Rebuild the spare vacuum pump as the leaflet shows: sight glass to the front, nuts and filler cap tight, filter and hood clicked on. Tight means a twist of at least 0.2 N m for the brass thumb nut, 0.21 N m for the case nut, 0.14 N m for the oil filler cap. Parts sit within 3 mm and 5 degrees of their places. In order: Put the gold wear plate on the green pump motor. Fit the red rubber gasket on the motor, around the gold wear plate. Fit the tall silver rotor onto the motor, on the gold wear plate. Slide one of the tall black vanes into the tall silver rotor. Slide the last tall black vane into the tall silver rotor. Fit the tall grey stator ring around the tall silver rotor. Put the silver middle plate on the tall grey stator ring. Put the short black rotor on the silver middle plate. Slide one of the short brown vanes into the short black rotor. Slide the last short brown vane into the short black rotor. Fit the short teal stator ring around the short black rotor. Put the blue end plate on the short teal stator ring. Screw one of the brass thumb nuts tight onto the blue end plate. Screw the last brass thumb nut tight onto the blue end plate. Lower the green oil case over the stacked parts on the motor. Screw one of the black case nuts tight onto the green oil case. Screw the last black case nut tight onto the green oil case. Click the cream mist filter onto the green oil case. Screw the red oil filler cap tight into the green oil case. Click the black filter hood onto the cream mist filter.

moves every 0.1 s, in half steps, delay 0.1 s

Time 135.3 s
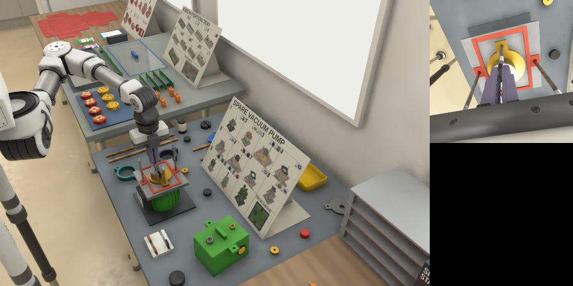C537 R445698485500600500588499547005e371628536

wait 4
R499500498
hold
hold
hold
R500502500
hold
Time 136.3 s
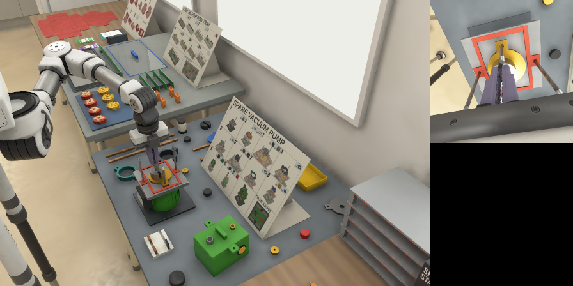C537 R444698485500600500588499547005e371628536

R500504500
R500504500
R500504500
hold
hold
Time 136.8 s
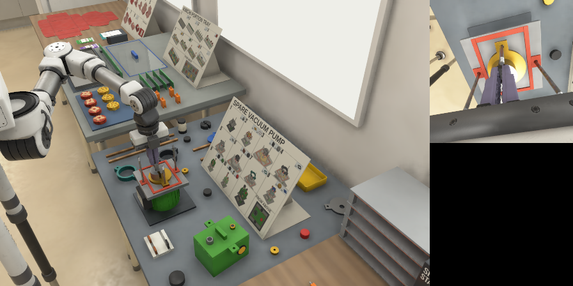C537 R444699485500600500588499547005e371628537

hold
R500504497
R500508497
R500508500
R501508502
R501508502
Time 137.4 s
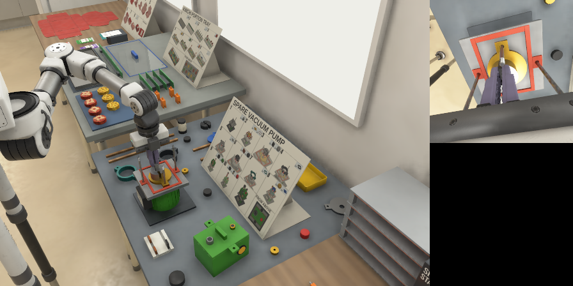C537 R445700485500600500588500547005e371629537

R502508499
R500508500
R500508500
hold
R499502498
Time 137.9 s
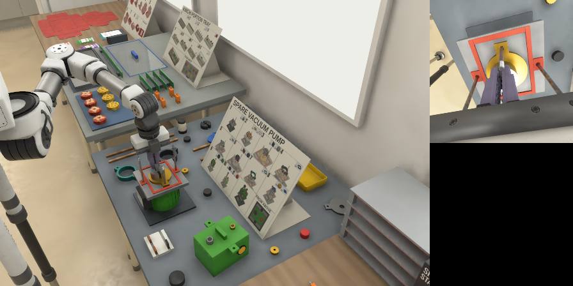C537 R445702485500600500588500547005e372630537

hold
R500502500
hold
hold
R500502500500500500515
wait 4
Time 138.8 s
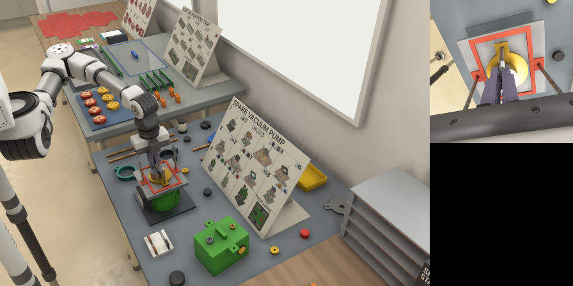C537 R445703485500600500588499547010e372630537

hold
hold
hold
R499486498
R499468498
R500442503
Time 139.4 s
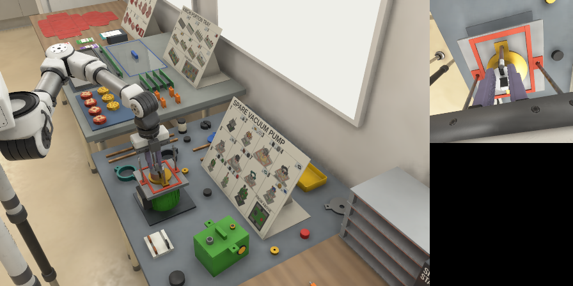C537 R445700485500600500588499547020e372630537

R501424502
R505420487
R509430464
R515462438
R520494417
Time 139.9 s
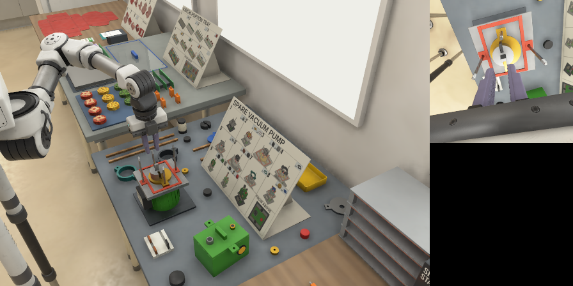C537 R446682480501600500588499548020e372620535

R521510409498502501500
R520512407
R520512410
R518514411500502500500
R520516410
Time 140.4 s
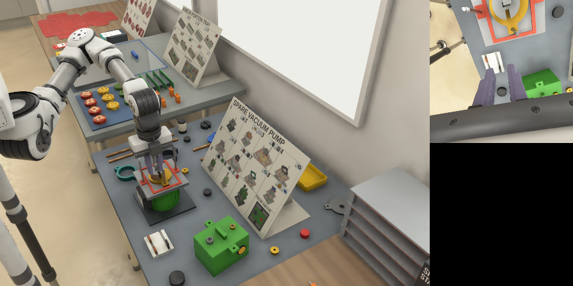C537 R451685456500600500588500547020e397615529

R521520412
R520538422
R515558435
R510574456
R504584475
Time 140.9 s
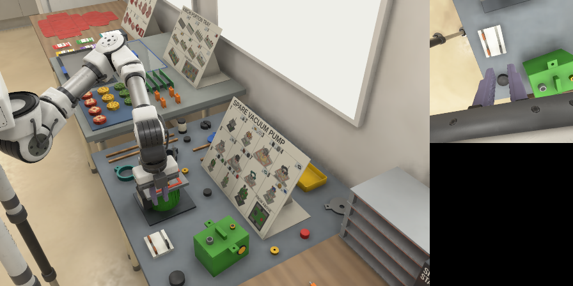C537 R456695435500600501589500546020e421616517

R500592490
R499594496
R499590498
R497584500
R500564500
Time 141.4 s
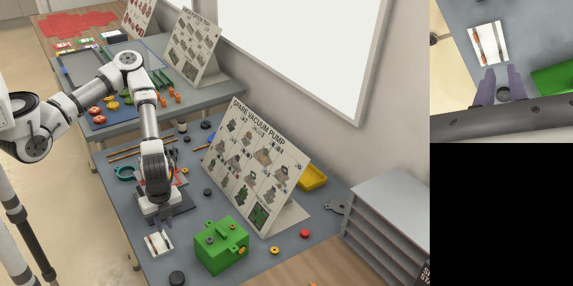C537 R456720432500600500589500546020e431628513

R500542500
R500520500500500500500
R500506500
hold
hold
R500512500
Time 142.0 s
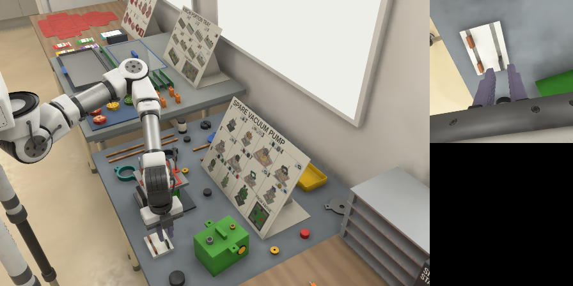C537 R456728432500600500589500546020e433634513

R499524498
R499526498
R500520500
R500516500
R500512500
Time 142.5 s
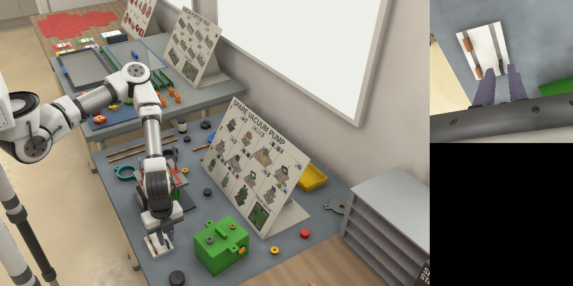C537 R456733432500600500589500546020e435637512

R500506500
hold
hold
R501500502
R501502502
hold
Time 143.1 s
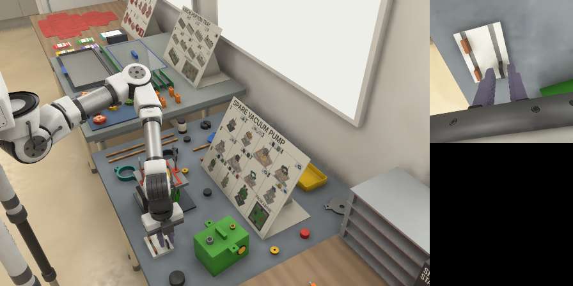C537 R456735432500600500589500546020e435638512

hold
hold
R500500500500500500480
hold
hold
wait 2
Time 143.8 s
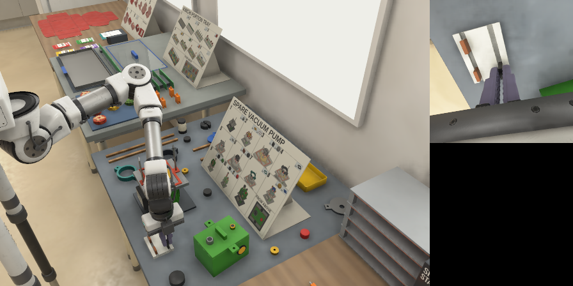C537 R456735433500600500589500546005e435638512

hold
hold
hold
R498484501
R498466501
R500444500
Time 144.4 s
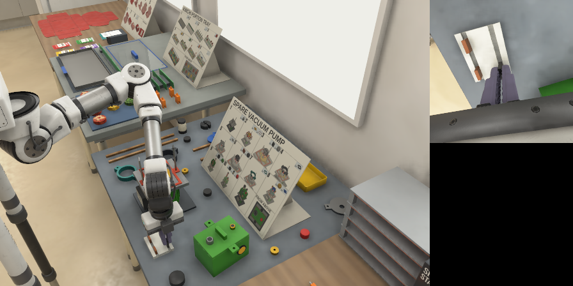C537 R456732433500600500589500546005e434638512

R500428500
R500412500
R500406500e477452509
R502406499
R503410498500498500500
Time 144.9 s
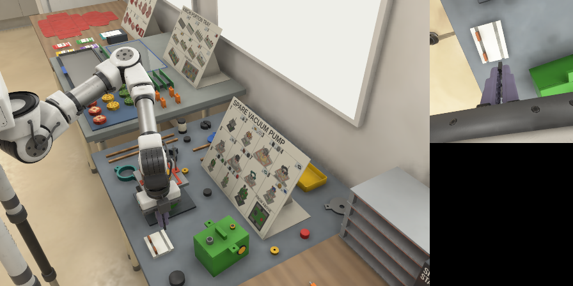C537 R456711433500600500589500546005e430626514

R500410500
R497410507
R495418528e459488525
R493430549e447518543
R488458573
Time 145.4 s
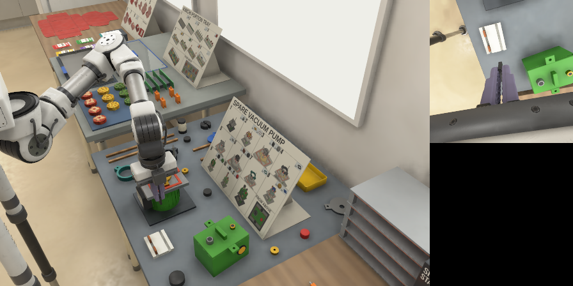C537 R455687436500600500588500547005e421616517

R485482589
R484496595
R484500595
R484502592
R487502588501498502500
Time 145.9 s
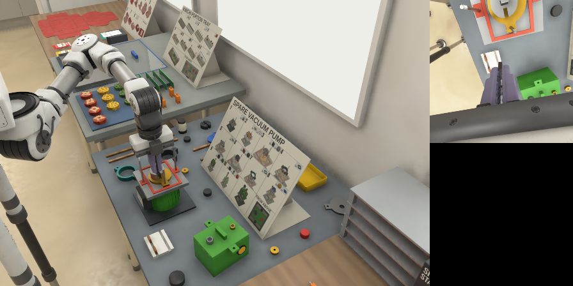C537 R451683460500600500588500547005e398621531

R488506580
R490514566
R493530539
R498540514
R501540502
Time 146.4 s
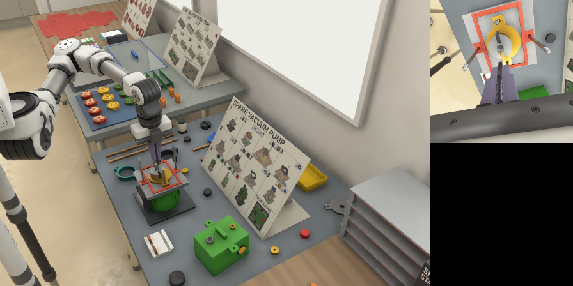C537 R449688477499600500588501548005e381626535

R502532499
R500526500
R500522500
R500512500
R500504500
